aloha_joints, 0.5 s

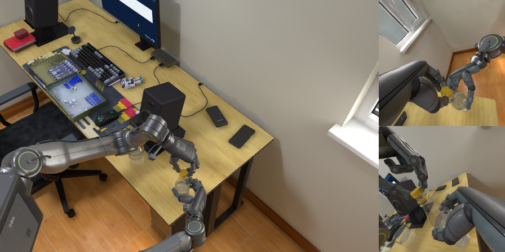R joints 71 -19 22 77 -61 -6, 646 363 118, -64 69 -34, 74 68 0, 51, tips 18 19 148, 25 87 149, 5 89 149, -15 89 145, -33 105 130. L joints 46 43 114 48 -113 25, 651 363 231, 0 0 -100, -99 11 0, 21, tips 17 -36 148, 29 -77 150, 7 -73 149, -12 -51 66, -26 -50 60. Torso joints 594. Camera 670 -416 1415, 0 65 -76, 100 4 3
[0.800, 0.759, 1.985, 0.840, -1.975, 0.436, 0.19, 0.017, -0.036, 0.148, 0.029, -0.077, 0.150, 0.007, -0.073, 0.149, -0.012, -0.051, 0.066, -0.026, -0.050, 0.060, 1.244, -0.323, 0.392, 1.344, -1.062, -0.111, 0.45, 0.018, 0.019, 0.148, 0.025, 0.087, 0.149, 0.005, 0.089, 0.149, -0.015, 0.089, 0.145, -0.033, 0.105, 0.130, 0.594]

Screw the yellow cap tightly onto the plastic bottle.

[0.797, 0.758, 1.985, 0.838, -1.972, 0.435, 0.06, 0.023, -0.065, 0.137, 0.025, -0.057, 0.143, 0.007, -0.063, 0.144, -0.013, -0.052, 0.066, -0.026, -0.050, 0.060, 1.245, -0.323, 0.388, 1.348, -1.062, -0.114, 0.32, 0.018, 0.056, 0.138, 0.024, 0.066, 0.144, 0.005, 0.076, 0.146, -0.015, 0.084, 0.144, -0.033, 0.106, 0.130, 0.593]
